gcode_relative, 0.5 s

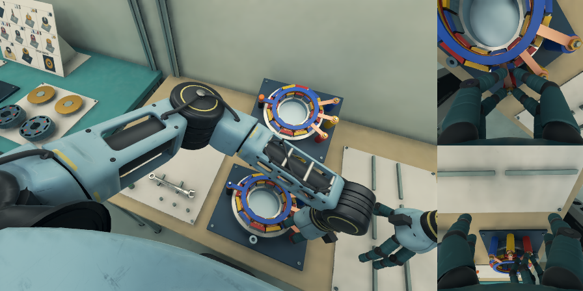R 351 -291 987, 0 26 -97, -100 1 0, 112, tips 19 -66 132, 19 66 131, -19 66 131, -19 -66 131. L 307 -124 967, 5 7 -100, 73 -68 -1, 8, tips 19 12 131, 19 -12 131, -19 -13 131, -19 12 131. Base. Camera 118 24 1530, 51 21 -83, 38 -93 0

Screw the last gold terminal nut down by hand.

T2 G91 G1 X1.2 Y-1.7 Z-0.7 A-0.2 B-0.3 C-7.1 S7.9
